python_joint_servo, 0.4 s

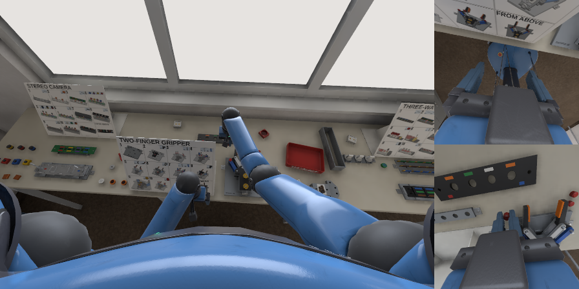R joints -19 32 55 0 -87 20, 592 -43 77, 1 1 -100, -3 -100 -1, 14. L joints -30 -19 124 0 -106 28, 282 98 112, 0 0 -100, -4 -100 0, 94. Torso joints 776. Base. Camera 97 1 886, 51 1 -86, 2 -100 0
right.servo_j([-0.323, 0.559, 0.965, 0.003, -1.518, 0.351])
right.gripper.move(0.014)
left.servo_j([-0.525, -0.328, 2.172, 0.003, -1.843, 0.482])
left.gripper.move(0.094)
torso.move(0.776)
base.move(0.000, 0.000, 0.000)

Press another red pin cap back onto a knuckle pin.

right.servo_j([-0.318, 0.478, 1.174, -0.002, -1.647, -0.024])
right.gripper.move(0.009)
left.servo_j([-0.527, -0.329, 2.174, 0.003, -1.843, 0.483])
